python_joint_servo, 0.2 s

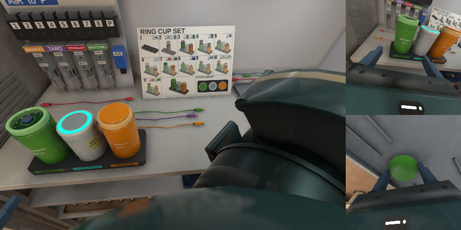R joints 100 138 -104 59 -93 81 -94, -117 -744 29, 0 0 -100, 29 -96 0, 74. L joints 48 72 -81 128 -56 -12 -62, 433 127 127, 65 -73 -18, -75 -67 0, 105. Torso joints 405. Base. Head -48 46. Camera 84 -60 484, 47 -52 -72, -74 -67 0
right.servo_j([1.744, 2.404, -1.809, 1.038, -1.623, 1.406, -1.643])
right.gripper.move(0.074)
left.servo_j([0.833, 1.256, -1.409, 2.240, -0.969, -0.215, -1.081])
left.gripper.move(0.105)
torso.move(0.405)
base.move(0.000, 0.000, 0.000)
head.move(-0.832, 0.798)

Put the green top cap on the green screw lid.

right.servo_j([1.719, 2.408, -1.784, 1.052, -1.613, 1.422, -1.637])
right.gripper.move(0.066)
left.servo_j([0.830, 1.256, -1.407, 2.240, -0.972, -0.214, -1.078])
head.move(-0.831, 0.798)
